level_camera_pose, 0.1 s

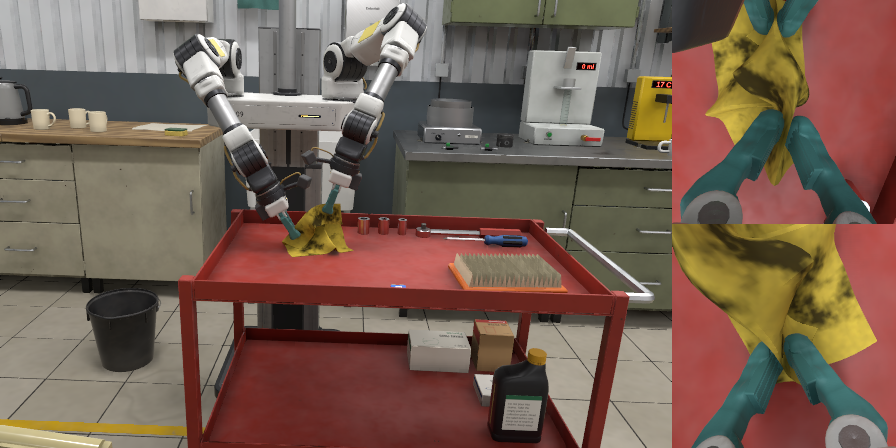R -86 392 1219, 49 87 5, 12 -1 -99, 2. L -7 335 1238, -32 95 1, 3 0 100, 2. Camera 1252, 1 29 96, 100 -3 0
R479598555549587505512499401002 L498584560468595501503500600002

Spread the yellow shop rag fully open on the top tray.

R479598555549587505512500401000 L498584560468595501503500600000
